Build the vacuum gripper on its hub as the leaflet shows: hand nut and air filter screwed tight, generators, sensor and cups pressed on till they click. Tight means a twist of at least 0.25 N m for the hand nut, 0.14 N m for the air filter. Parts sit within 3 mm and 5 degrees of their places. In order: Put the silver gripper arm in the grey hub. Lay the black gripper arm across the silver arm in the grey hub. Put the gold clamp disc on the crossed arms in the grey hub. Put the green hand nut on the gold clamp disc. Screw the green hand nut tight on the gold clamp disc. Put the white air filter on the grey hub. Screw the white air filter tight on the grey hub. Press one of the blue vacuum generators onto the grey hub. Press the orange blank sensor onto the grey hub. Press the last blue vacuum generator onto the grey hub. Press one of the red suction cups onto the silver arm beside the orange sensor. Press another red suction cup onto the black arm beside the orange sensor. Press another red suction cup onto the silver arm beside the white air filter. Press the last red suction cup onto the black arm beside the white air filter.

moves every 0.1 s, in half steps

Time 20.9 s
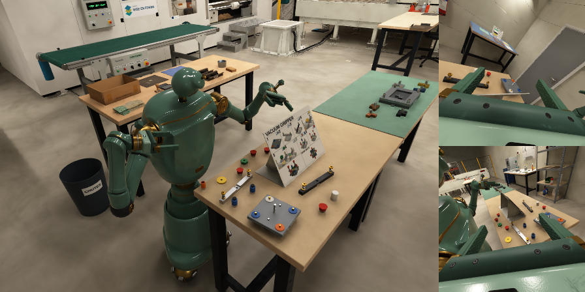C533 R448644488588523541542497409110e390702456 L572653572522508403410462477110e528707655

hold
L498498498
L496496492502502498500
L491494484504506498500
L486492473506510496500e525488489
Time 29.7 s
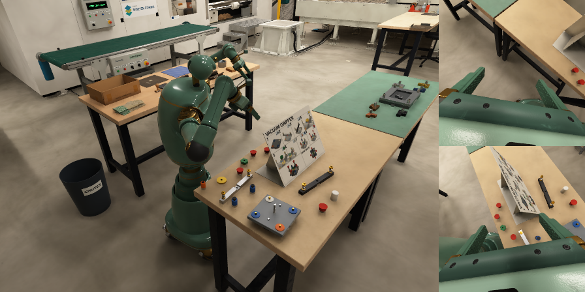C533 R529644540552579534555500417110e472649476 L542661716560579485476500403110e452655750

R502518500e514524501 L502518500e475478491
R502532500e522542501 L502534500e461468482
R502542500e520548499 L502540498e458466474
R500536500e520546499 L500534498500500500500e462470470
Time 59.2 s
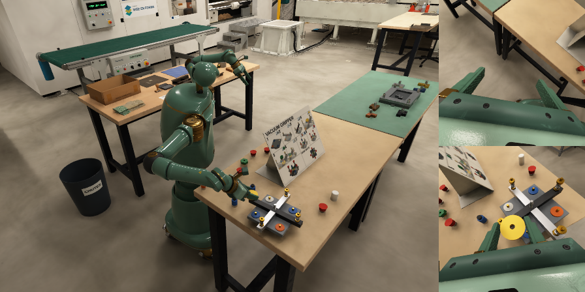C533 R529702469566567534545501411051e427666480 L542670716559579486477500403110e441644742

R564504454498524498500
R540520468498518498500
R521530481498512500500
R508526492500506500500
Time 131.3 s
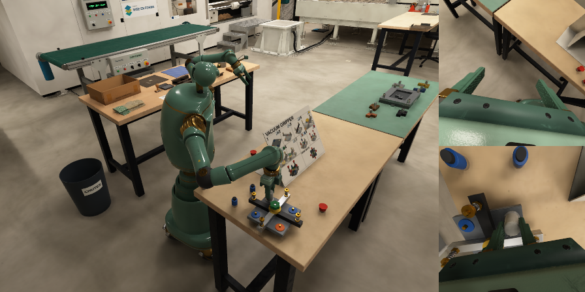C533 R547719485500600500557500582030e478685478 L542670716559579486477500403110e441643742

hold
R500498500500500500515
R500498500500500500514
hold
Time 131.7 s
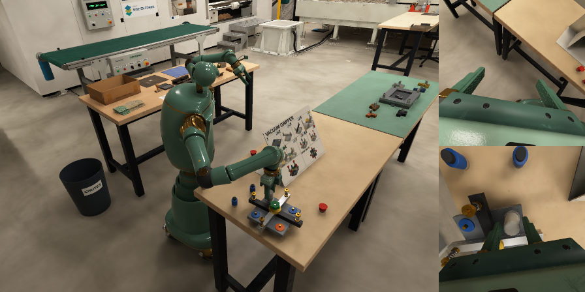C533 R547719485500600500557500582044e478685478 L542670716559579486477500403110e441643742

hold
R498500500500482498500
R498500500500436500500
R500500500500398500500
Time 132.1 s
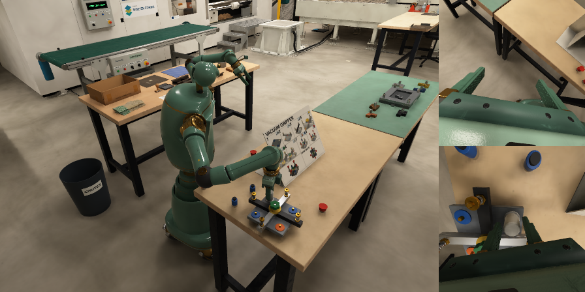C533 R547719485500600500529500596044e477684477 L542670716559579486477500403110e441643742

R500498500500384500500
R498498500500382500500
R498498500500382500500
R500500500500382500500
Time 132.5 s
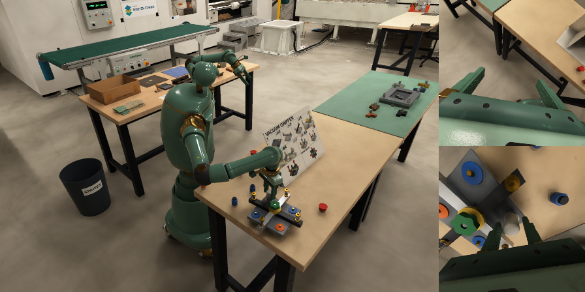C533 R547719485500600501444499583044e476680476 L542670716559579486477500403110e441643742

R500500500498382498500
R500498500498382498500
R500498500500382500500
R500498500500382500500
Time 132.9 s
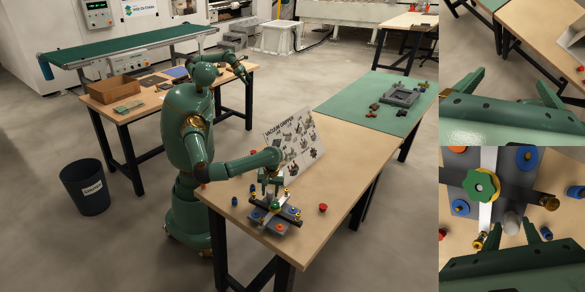C533 R547719485500600501400500509044e476677476 L542670716559579486477500403110e441643742

R500500500498382500500
R498498500498382500500
R498498498500382500500
R500500500500382500500
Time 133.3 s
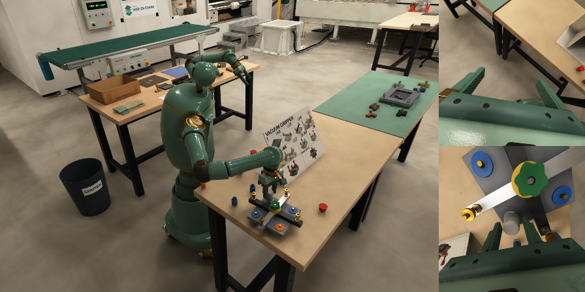C533 R547719485499600501430500429044e476675476 L542670716559579486477500403110e441643742

R500500500500382500500
R500498500500382498500
R500498500500382498500
R498500500498380500500
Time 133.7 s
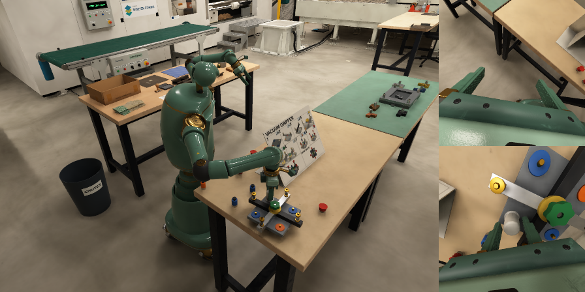C533 R547719485499600501511501401044e476673476 L542670716559579486477500403110e441643742

R500500500498382500500
R500498500500382500500
R500498500500382500500
R498500500500382500500
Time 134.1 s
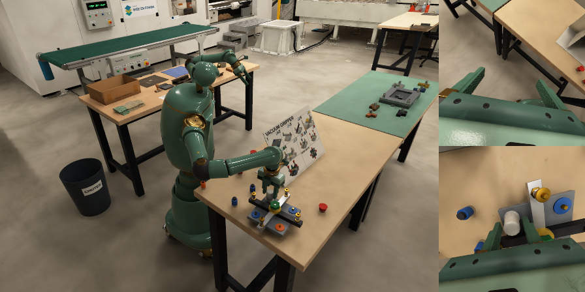C533 R547719485499600500584501446044e476672475 L542670716559579486477500403110e441643742

R498500500500382500500
R500498500500382500500
R500498500498382500500
R500498500500400498500
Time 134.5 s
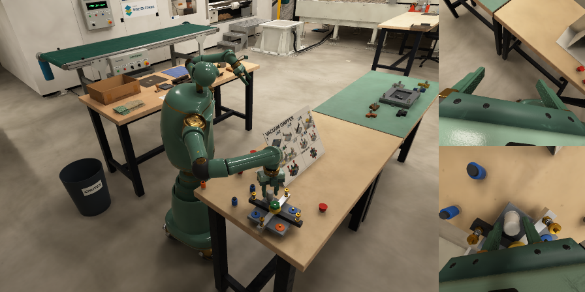C533 R547719485500600500596500529044e475671475 L542670716559579486477500403110e441643742

R498500500500446500500
R498500500500484500500
hold
hold
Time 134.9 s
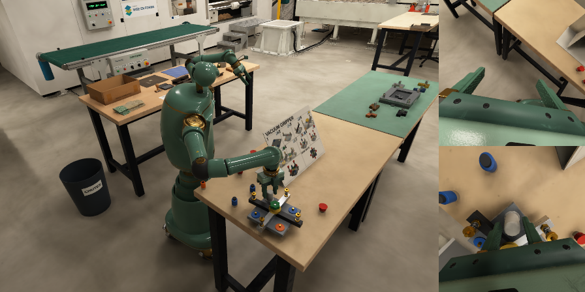C533 R547719485500600500590500543044e475671475 L542670716559579486477500403110e441643742

R500498500500500500460
R500500500500500500460
R500500500500500500490
R500500500500500500490
R500500500500518500490
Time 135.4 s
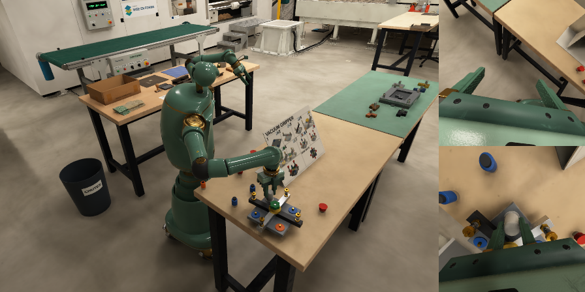C533 R547719485500600500590500543030e475671475 L542670716559579486477500403110e441643742

R500500500500564500500
R500500500500602500500
R500500500502616500500
R498500500502616500500
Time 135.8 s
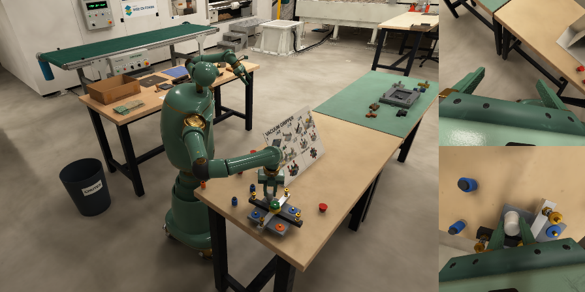C533 R547719485500600500598500481030e475672475 L542670716559579486477500403110e441643742

R498500500502616500500
R498500500502618500500
R498500500502618500500
R498500500502616500500
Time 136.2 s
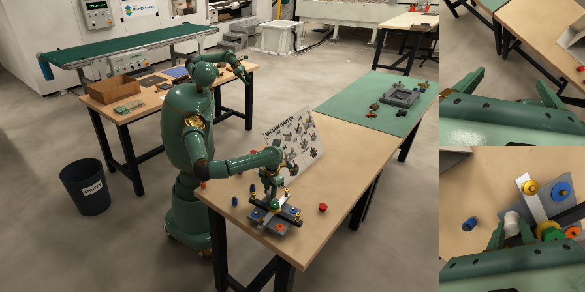C533 R547719485499600500548500412030e476673476 L542670716559579486477500403110e441643742

R498500500502618500500
R498500500502618500500
R498500500502616500500
R498500500502618500500
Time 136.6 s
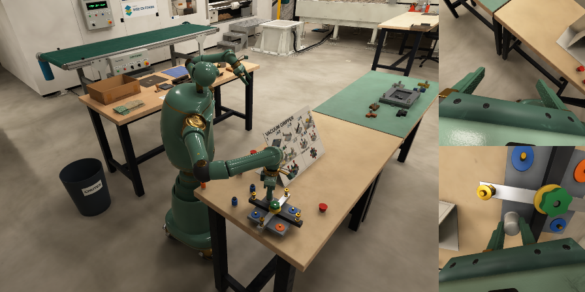C533 R547719485499600500463500407030e476674476 L542670716559579486477500403110e441643742

R498500500502618500500
R498500500502618498500
R498500500502618498500
R498500502502616500500
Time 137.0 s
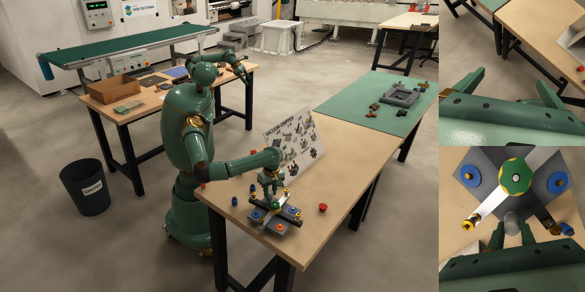C533 R547719484500600501405500469030e476676476 L542670716559579486477500403110e441643742

R498500502502616500500e498502500
R498500502502618498500
R498500502502618498500
R498498502502618498500
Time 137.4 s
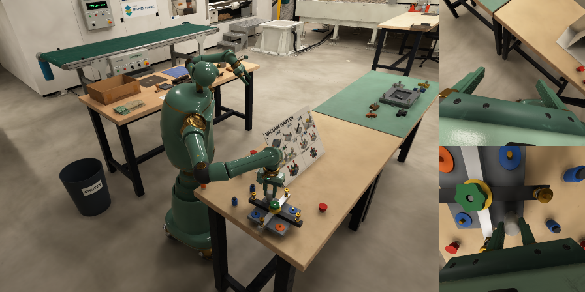C533 R547719484500600500416500554030e476677476 L542670716559579486477500403110e441643742

R500498502502616498500
R500498502502616498500
R500498502502616498500
R500498500502618498500
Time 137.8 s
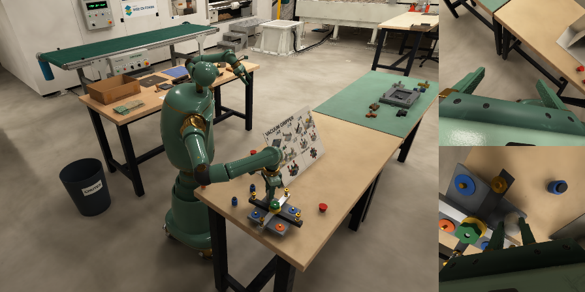C533 R547719485500600500487500599030e476680477 L542670716559579486477500403110e441643742

R500498500502616498500
R500498500502598498500
R500498500500554498500
R500498500500518498500
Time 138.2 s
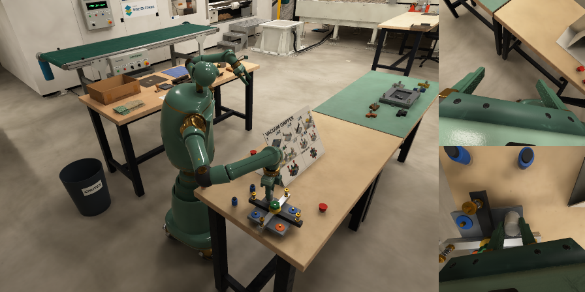C533 R547719485500600500551500586030e477683477 L542670716559579486477500403110e441643742

hold
hold
R500498500500500500515
R500498500500500500514
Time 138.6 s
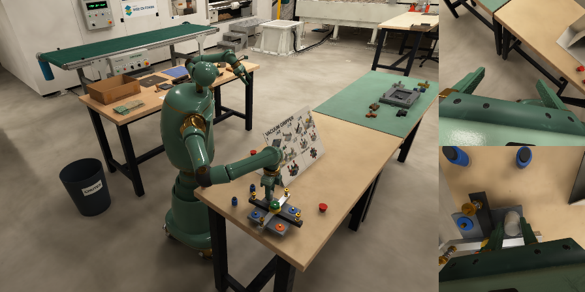C533 R547719485500600500552500585045e477683477 L542670716559579486477500403110e441643742

hold
hold
R500500500500480498500
R498500500500436500500
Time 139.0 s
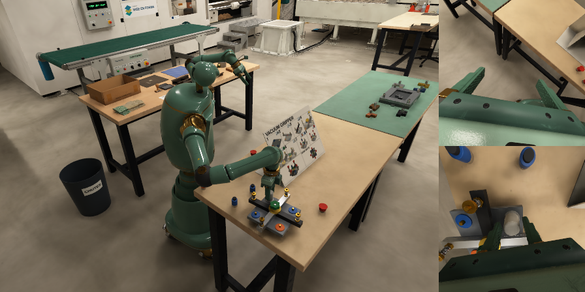C533 R547719485500600500542500591044e477682477 L542670716559579486477500403110e441643742

R498500500500400500500
R498498500500386500500
R500498500500384500500
R500498500498384500500
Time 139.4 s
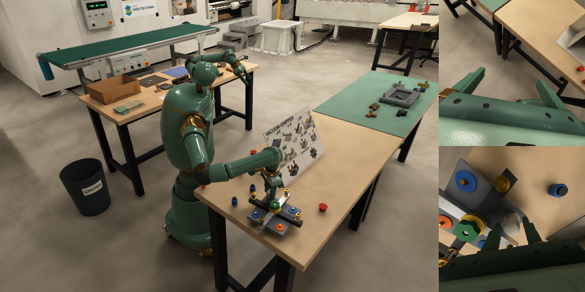C533 R547719485500600501459499591044e476679476 L542670716559579486477500403110e441643742

R500500500498384500500
R498500500500384500500
R500498500500384500500
R500498500500384498500
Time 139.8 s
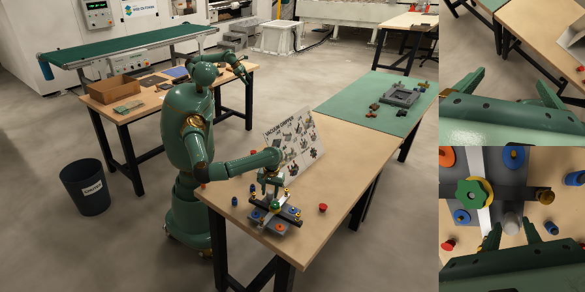C533 R547719485500600501404500528044e476676476 L542670716559579486477500403110e441643742

R500500500500382498500
R498500498498382500500
R500498500498402500500
R500498500500448500500
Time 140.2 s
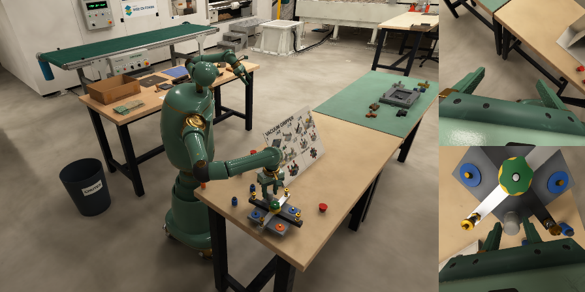C533 R547719485500600501411500454044e476675476 L542670716559579486477500403110e441643742

R500500500500484500500
hold
hold
R498498500500500500460
R498498500500500500460
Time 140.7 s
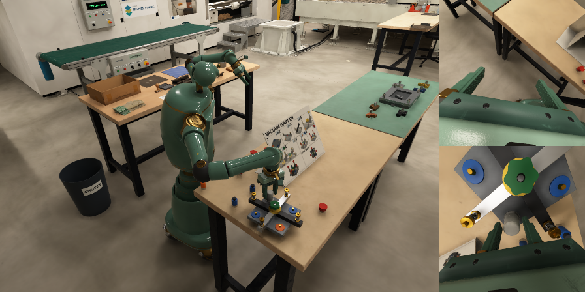C533 R547719485500600501413500451040e476675476 L542670716559579486477500403110e441643742

R500498500500502500460
hold
R500500500500518500500
R498500500500560500500
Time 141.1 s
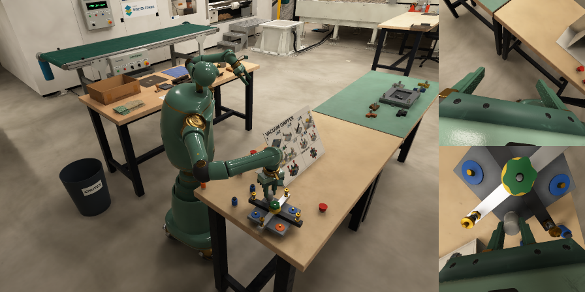C533 R547719485499600501410500456030e476675476 L542670716559579486477500403110e441643742

R498500500500596500500
R498500500502612500500
R498500500502614500500
R498500500502614500500
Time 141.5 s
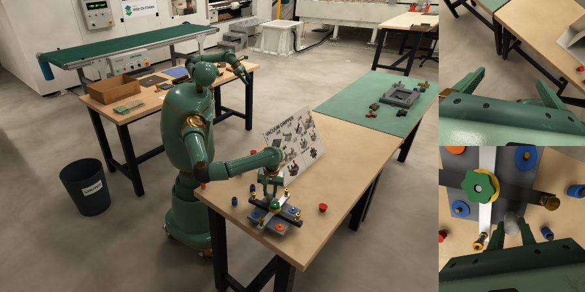C533 R547719485500600501405500532030e476676476 L542670716559579486477500403110e441643742

R498500500502612500500
R498500500502614498500
R498500500502606498500
R498500500502588500500
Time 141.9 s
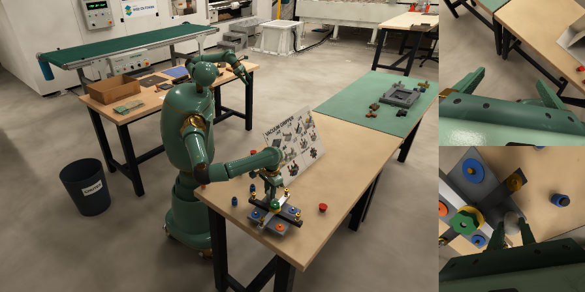C533 R547719485501600501459500591030e476678476 L542670716559579486477500403110e441643742

R498500500500570500500
R498498502500552500500
R500498502500534500500
R500498500500518500500
